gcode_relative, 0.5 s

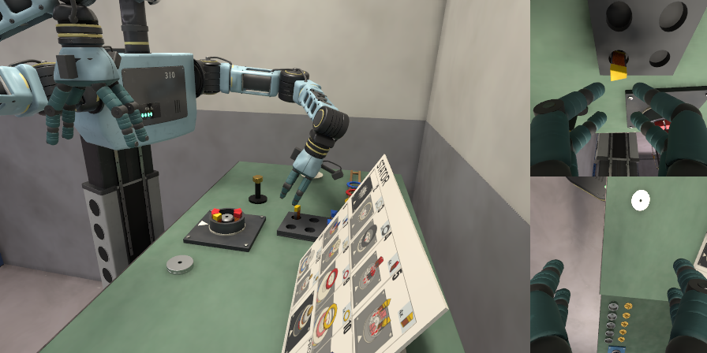R 341 -304 321, 0 0 -100, 88 47 0, 112, tips 19 -66 131, 19 66 131, -19 66 131, -19 -66 131. L 447 145 84, -39 -11 -91, 26 -96 0, 28, tips 19 22 131, 19 -22 131, -19 -22 131, -19 22 131. Base. Camera 867 -594 451, -53 77 -35, 82 57 0

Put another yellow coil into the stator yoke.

T1 G91 G1 X0.1 Y-0.4 Z-0.1
T2 G91 G1 X0.5 Y0.1 Z-14.0 A0.1 B0.1 C0.7 S28.0
